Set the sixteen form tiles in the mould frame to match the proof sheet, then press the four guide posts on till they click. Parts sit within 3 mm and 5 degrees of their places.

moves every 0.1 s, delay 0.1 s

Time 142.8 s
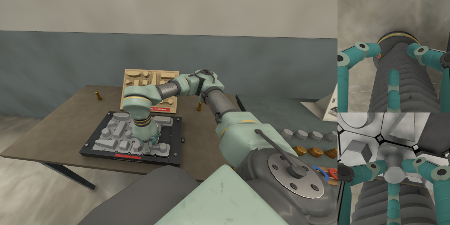C543 R478608318502600498593497462025t500481645i518511646m481511646e536555356 L373600252500600500476500597043t500530646i526485646m474485646e364547182

R502505500
R501507500500500499500
R501507499
R500505499499500498500
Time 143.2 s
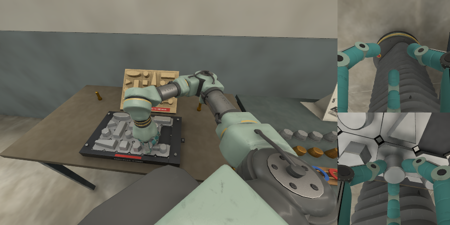C543 R478610319502600498593497462025t500481645i518511646m481511646e536556356 L373600252500600500476500597043t500530646i526485646m474485646e364547182

R501504500499500498500
Rt500524487m535480471
hold
hold
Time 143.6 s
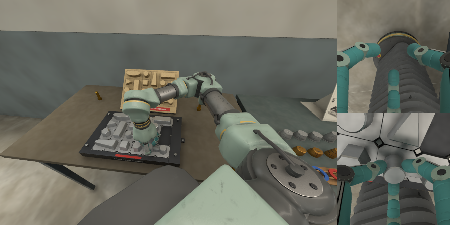C543 R478612319504600497593495463025t500481645i518511646m481511646e535557356 L373600252500600500476500597043t500530646i526485646m475485646e364547182

R501500500t500512494i481490489m520488488
R501499500t500500499i499500500m501500500
R501495499t500498500i501501500m499500500
R502490500t500498500i502501500m498501500
R503481500t500497500i502501500m498501500
R507474503500499501500t500497500i503502500m497502500e505487500
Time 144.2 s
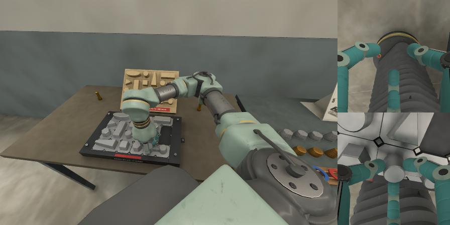C543 R478611319505600497593495462030t500478645i520512646m479512647e535556356 L373600252500600500476500597043t500530646i526485646m474485646e364547182

R517475509500497501500i503502500
R531481518500495501500t500497501i503502500
R546490528500492501500t500497501m499501500
R557496535500490501500t500497501i502501500m499501500
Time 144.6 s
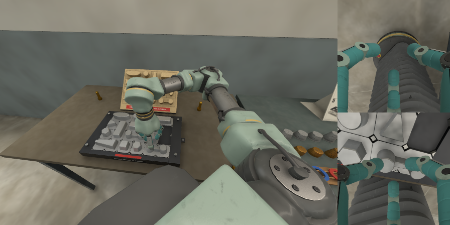C543 R481603321504600497593495464036t500475645i522513646m477513647e542551357 L374599252500600500476500597043t500530646i526485646m474485646e364547182

R564499539500489501500
R566499539500489500500
R565499539500489500500
R565499540500489500500
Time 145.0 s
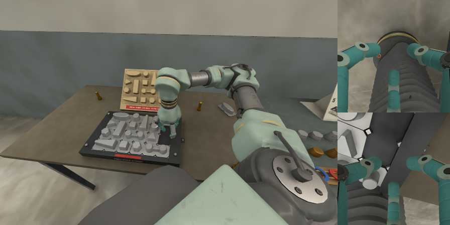C543 R504602335503600498597497478040t500472646i524515646m475514647e570548352 L373599252500600500476500597043t500530646i526485646m474485646e363547182

R565499540500488501500
R565499540501488501500
R565499539501488500500
R565499539501489500500
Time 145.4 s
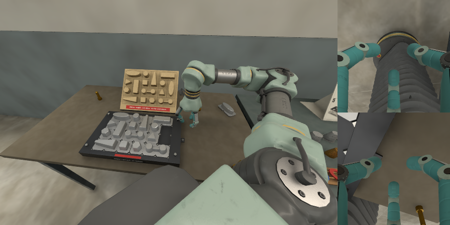C543 R527602350502600498600498492041t500472646i525515646m475514647e595547340 L373599252500600500476500597043t500530646i526485646m474485646e363547182

R564499540501489500500
R564499540501488500500
R564499540501488500500
R565499539500488500500
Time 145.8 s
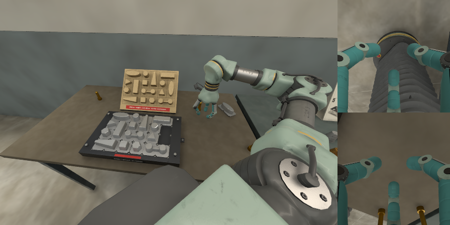C543 R550602364501600499600499505041t500472646i525515646m475514647e609549328 L373599252500600500476500597043t500530646i526485646m474485646e363547182

R565499539501488500500
R565499539501488500500
R564499539501488500500
R563501539501489500500
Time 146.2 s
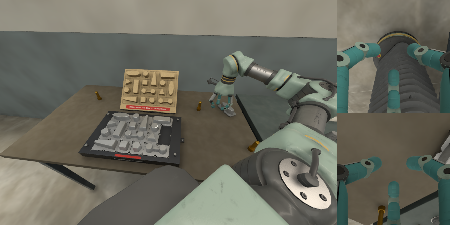C543 R574602379501600499598500520041t500472646i525515646m475514647e614550322 L373599252500600500476500597043t500530646i526485646m474485646e363547182

R558508536501489500500
R550515532501491500500
R535520522501493500500
R521521514
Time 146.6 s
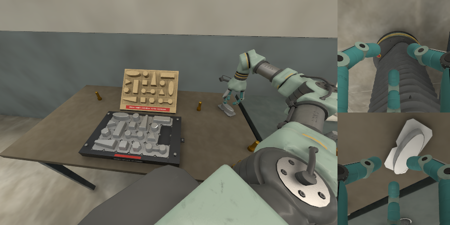C543 R596605392500600499595501532041t500472646i525515646m475514647e612551324 L373599252500600500476500597043t500530646i526485646m474485646e363547182

R509517505
R502510501501499499500
R499503499
R499500499
